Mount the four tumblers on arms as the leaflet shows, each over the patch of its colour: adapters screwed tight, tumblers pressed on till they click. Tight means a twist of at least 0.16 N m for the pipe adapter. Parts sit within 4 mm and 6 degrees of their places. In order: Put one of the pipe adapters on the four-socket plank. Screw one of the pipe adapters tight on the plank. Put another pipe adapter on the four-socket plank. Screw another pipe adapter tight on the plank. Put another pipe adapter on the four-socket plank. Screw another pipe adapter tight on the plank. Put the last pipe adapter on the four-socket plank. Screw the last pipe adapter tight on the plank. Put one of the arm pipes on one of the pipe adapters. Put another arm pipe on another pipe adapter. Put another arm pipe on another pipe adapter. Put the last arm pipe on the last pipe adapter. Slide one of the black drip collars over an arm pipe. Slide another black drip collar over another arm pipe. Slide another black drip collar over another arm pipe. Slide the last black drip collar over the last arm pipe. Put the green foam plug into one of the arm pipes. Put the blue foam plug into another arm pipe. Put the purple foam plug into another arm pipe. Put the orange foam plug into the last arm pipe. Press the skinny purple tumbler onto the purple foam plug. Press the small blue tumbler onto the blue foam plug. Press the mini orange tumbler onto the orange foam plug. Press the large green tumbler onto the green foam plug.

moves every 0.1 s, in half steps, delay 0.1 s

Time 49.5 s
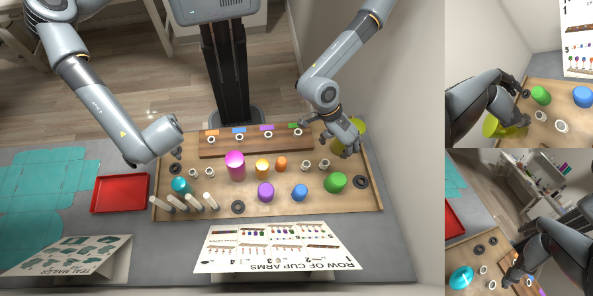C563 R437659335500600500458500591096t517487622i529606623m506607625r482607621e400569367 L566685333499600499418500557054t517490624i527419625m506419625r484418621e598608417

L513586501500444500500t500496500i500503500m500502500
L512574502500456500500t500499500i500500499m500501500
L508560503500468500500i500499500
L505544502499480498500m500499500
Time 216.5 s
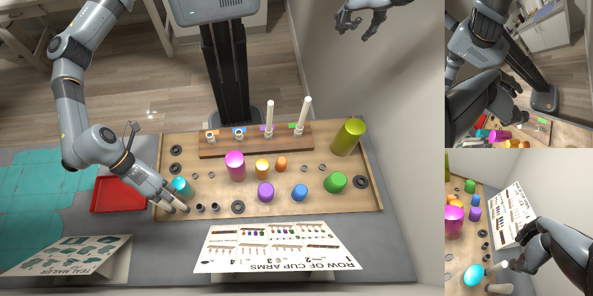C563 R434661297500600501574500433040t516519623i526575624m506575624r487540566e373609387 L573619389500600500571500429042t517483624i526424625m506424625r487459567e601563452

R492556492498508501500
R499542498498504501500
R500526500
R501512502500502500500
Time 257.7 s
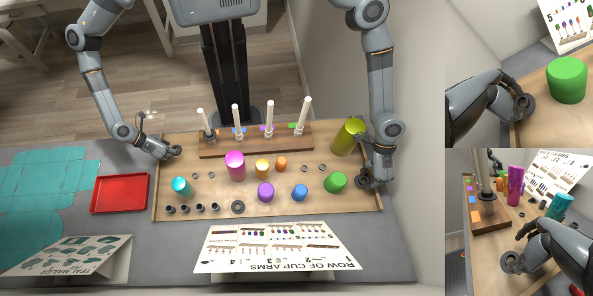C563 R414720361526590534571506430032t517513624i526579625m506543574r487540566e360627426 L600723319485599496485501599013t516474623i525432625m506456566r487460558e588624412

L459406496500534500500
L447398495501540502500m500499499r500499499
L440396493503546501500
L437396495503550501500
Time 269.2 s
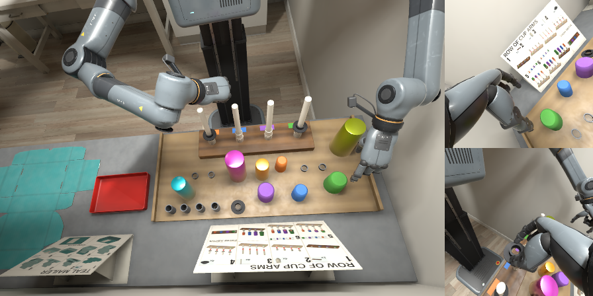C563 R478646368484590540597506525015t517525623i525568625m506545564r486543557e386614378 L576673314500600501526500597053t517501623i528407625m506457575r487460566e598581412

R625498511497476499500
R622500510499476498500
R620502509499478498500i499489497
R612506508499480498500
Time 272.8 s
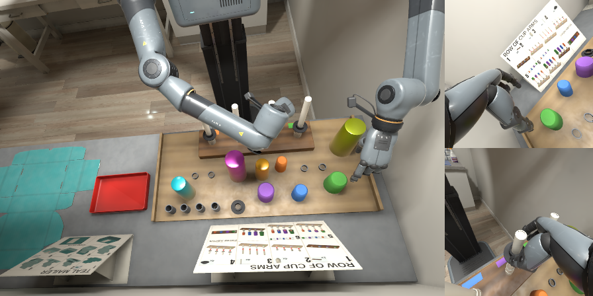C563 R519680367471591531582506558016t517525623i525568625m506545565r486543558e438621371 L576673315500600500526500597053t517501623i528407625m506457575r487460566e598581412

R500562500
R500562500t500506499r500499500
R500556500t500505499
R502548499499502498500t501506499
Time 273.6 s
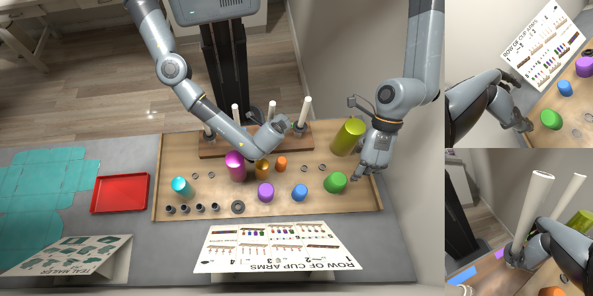C563 R519702367472591532582505557016t517524623i525568625m506545565r487542558e447628379 L576673315500600500526500597053t517501623i528407625m506457575r487460566e598581412

R500510500
hold
Rt501507499i500494498
Rt500509499i499493498r500501499 L500500500
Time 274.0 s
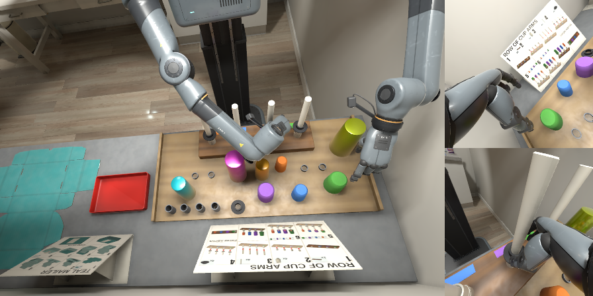C563 R519705367472591531582505557016t517524623i525567625m506545565r487542558e448629380 L576673315500600500526500597053t517501623i528407625m506457575r487460566e598581412

Rt500507499i499494499m500500499
Rt500502500i500498500m500500499r500499500
R502500499t500499500i500501500m500500501r500499501
Rt500498500i500501500m500500501e502494495
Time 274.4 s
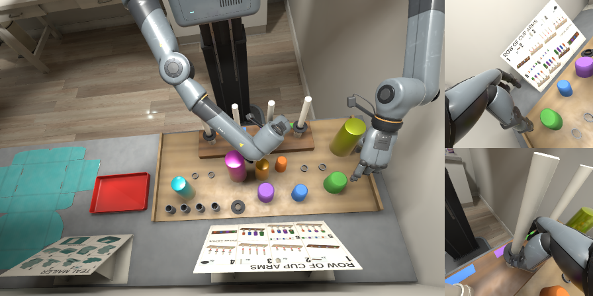C563 R519705367472591531582506557016t517524624i525567625m506545564r487542558e448628379 L575673315500600500526500597053t517501623i528407625m506457575r487460566e598581412

Rt500498500i500502500
Rt499498500i500503500
R499496498t500494500i501506500m500500501r500500501
R504482494t499490500i501509500m500499505r500499504
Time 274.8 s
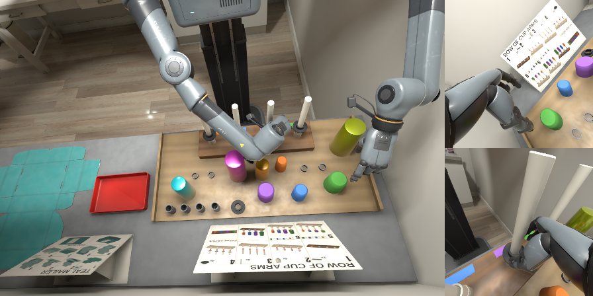C563 R519705367472591531582506557020t518521624i526570625m506545565r487542559e448628379 L576673315500600500526500597053t517501623i528407625m506457575r487460566e598581412

R511462486t500493500m500500506r500499505e507476486
R519438479m500500506r500499505e511462480
R518426466500502500500m500500504r500500504e509454476
R501440436497512497500m500499503r500500503e496462476
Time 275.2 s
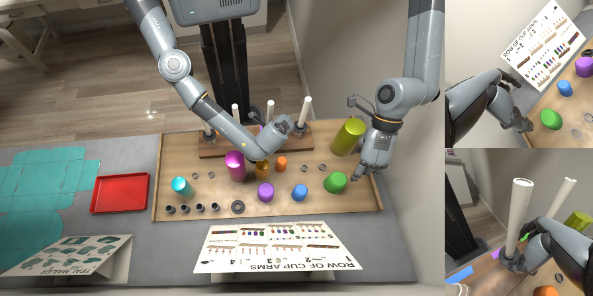C563 R521697364472591531582506557032t517513624i526578625m506544571r487540564e449623376 L576673315500600500526500597053t517501623i528407625m506457575r487460566e598581412

R481462406495526493500e482476479
R467482390492538492500m500500501
R461494386490544491500t500501500
R460498384488548492500
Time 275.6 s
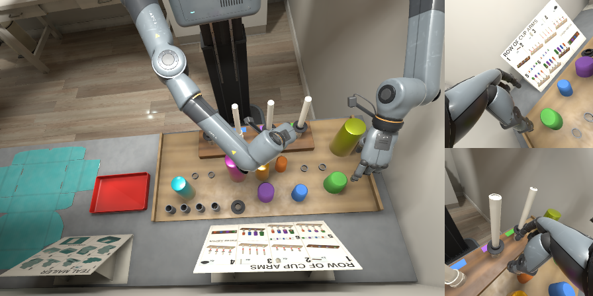C563 R519688346481593532591504542032t517513624i526579625m506544574r487540566e447617372 L576673315500600500526500597053t517501623i528407625m506457575r487460566e598581412

R461498386486548493500
R459498387484550494500
R454498389485552496500
R445500398484548498500
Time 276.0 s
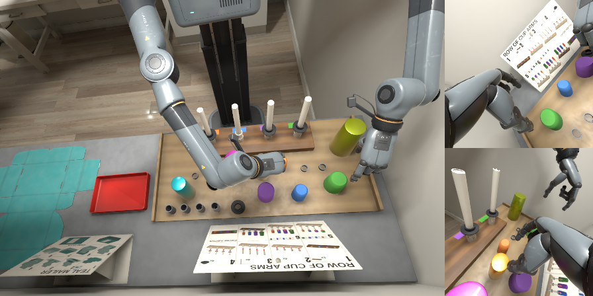C563 R511687321496596527600502507031t517513624i526579625m506544575r487540566e440616369 L576673315500600500526500597053t517501623i528407625m506457575r487460566e598581412

R432498405484546498500
R419498429485542500500
R412498453487536501500
R419498470491528500500
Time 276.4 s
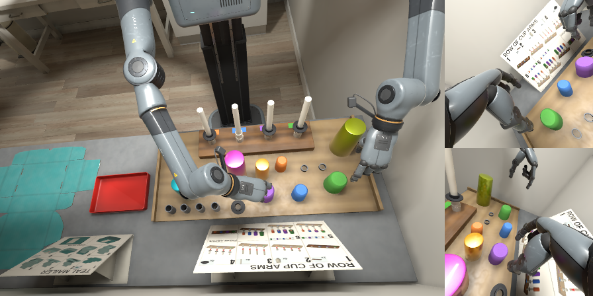C563 R498687301504599516596500473031t517514624i526579625m506544575r487540566e427616367 L576673315500600500526500597053t517501623i528407625m506457575r487460566e598581412

R438500479494520501500
R463508486496512502500
R486516493498506501500
R498514496
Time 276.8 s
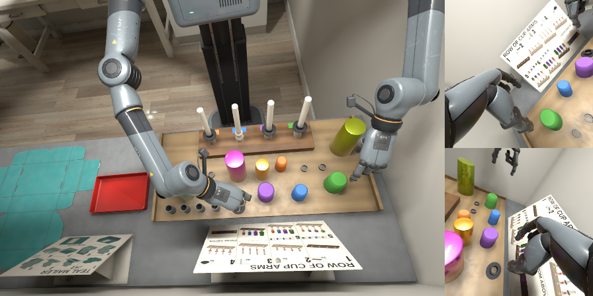C563 R484687296506599510591499458031t517514624i526579625m506544575r487540566e413615368 L575673315500600500526500597053t517501623i528407625m506457575r487460566e598581412

hold
hold
hold
hold
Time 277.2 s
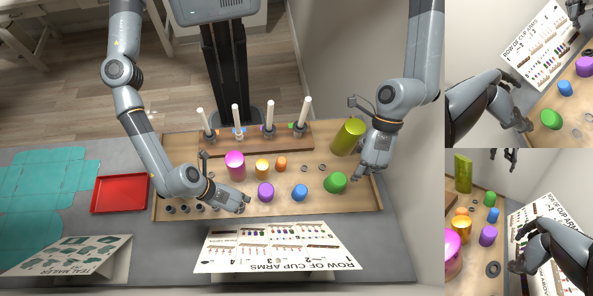C563 R483689295506599510590499457031t517514624i526579625m506544575r487540566e413616368 L576673315500600500526500597053t517501623i528407625m506457575r487460566e598581412

hold
R500504500 L500504500
R500514500e500514500 L500514500e499510498
R500528500e497528499 L500528500e500526500
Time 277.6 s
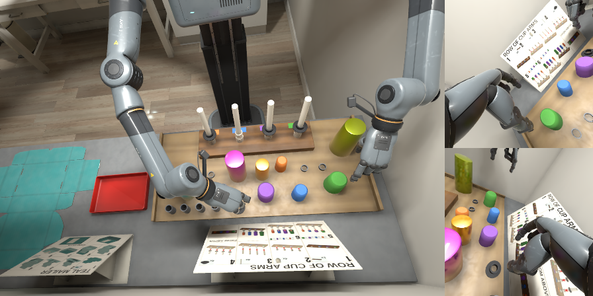C563 R483689295506599509590499457031t517514624i526579625m506544575r487540566e413616368 L576673315500600500526500597053t517501623i528407625m506457575r487460566e598581412

R500540500e497542499 L500540500e501540502
R500550500e503550501 L500552500e500548500
R500558500e508552503 L500558500e499552498
R500550500e504546500 L500550500e500546500
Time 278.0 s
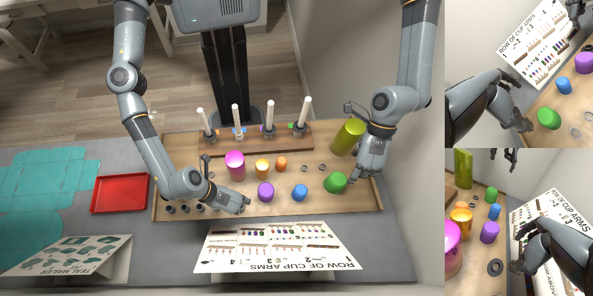C563 R483698295506599509590499457031t517514624i526579625m506544575r487540566e413624368 L575682315500600500526500597053t517501623i528407625m506457575r487460566e598589412

R498542501e498542501 L501540502e501542502
R498540501e500542500 L498540501e501540502
R498540501e500540500 L500540500e500540500
R501540502e500540500 L500540500e500540500
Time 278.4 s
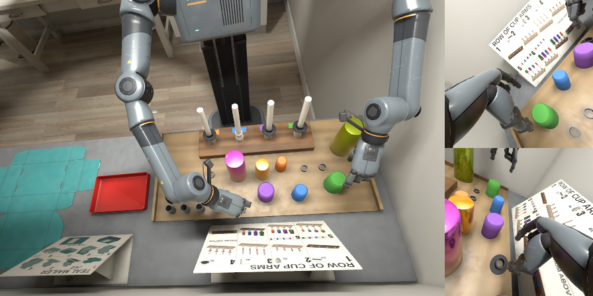C563 R483708295506599509590499457031t517514624i526579625m506544575r487540566e414634368 L576692315500600500526500597053t517501623i528407625m506457575r487460566e598599411

R502538499e500538500 L500538500e501538502
R500538500e500540500 L500538500e501538502
R500534500e497536499 L500534500e501536502
R500524500e492530497 L500524500e502530504
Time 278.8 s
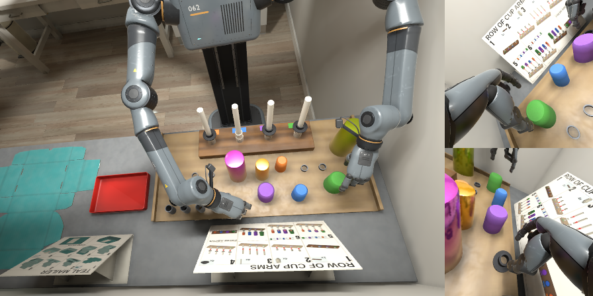C563 R483717295506599509590499457031t517514624i526579625m506544575r487540566e414643368 L576700315500600500526500597053t517501623i528407625m506457575r487460566e598607411

R500510500
hold
hold
L499502503
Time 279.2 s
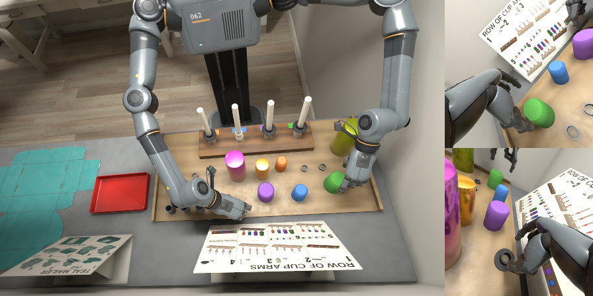C563 R483720295506599509590499457031t517514624i526579625m506544575r487540566e413646368 L576703314500600500526500597053t517501623i528407625m506457575r487460566e598611412

hold
R498504501t500503500i500497500
R495514504
R492524508t500507499i500493499m500500498r500500498
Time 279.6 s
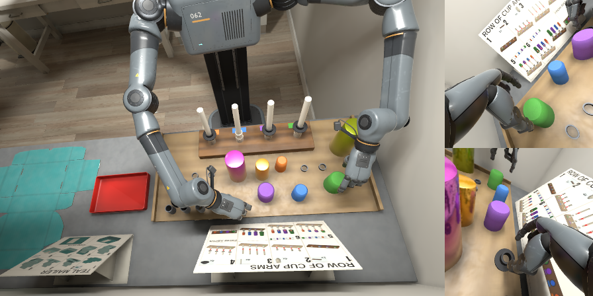C563 R483720295506599509590499457031t517514624i526578625m506544575r487540566e413647368 L576703315500600500526500597053t517501623i528407625m506457575r487460566e598611412

R494532507t500501500i500499500m500500501r500500501
R497534503t500505500i500495500m500500499r500500499
R498530501t499499500i500502500m500500501r500500501
R500522500i500502500
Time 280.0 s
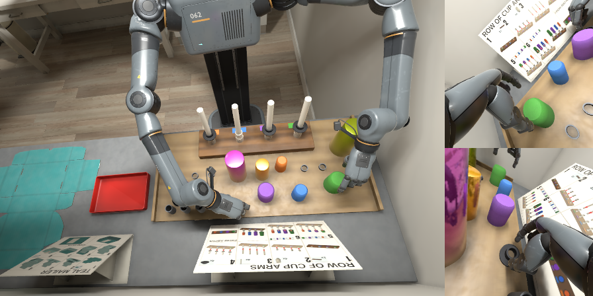C563 R482726297506599510590499457024t517518624i526574625m506544574r487540566e414650369 L575703315500600500526500597053t517501623i528407625m506457575r487460566e598611412

R500512500499500498500
Rt500499500
hold
hold
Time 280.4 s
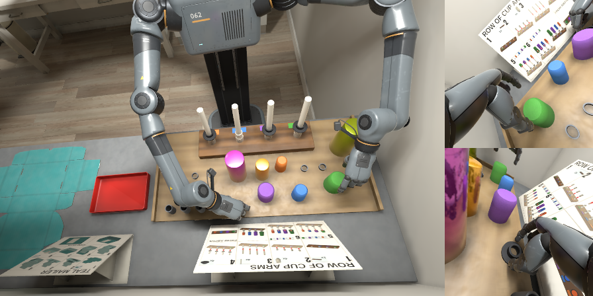C563 R482729297507599509590498457026t517518623i526575625m506544575r487540567e416652370 L576703315500600500526500597053t517501623i528407625m506457575r487460566e598611412

R500502500t500505500i499495500
Rt500511500i499490500
R500502500t500511500i499489500
Rt500501500i500497500
Rt501501499i500498499m500500499r500500499
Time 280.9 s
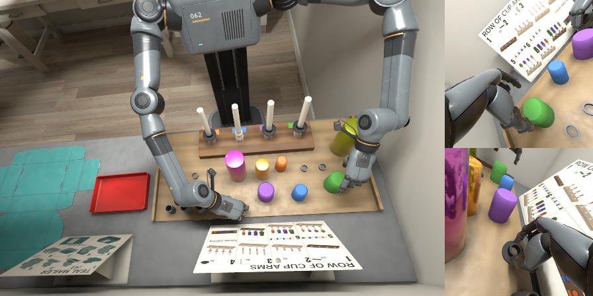C563 R482729297507599509590498457015t516524624i525568625m506544575r487540567e416652370 L576703315500600500526500597053t517501623i528407625m506457575r487460566e598611412

Rt502505498i500495498m500500497r500500497
Rt501507498
Rt501509498i499492498m500500497r500500497
Rt501508499m500500497r500500497
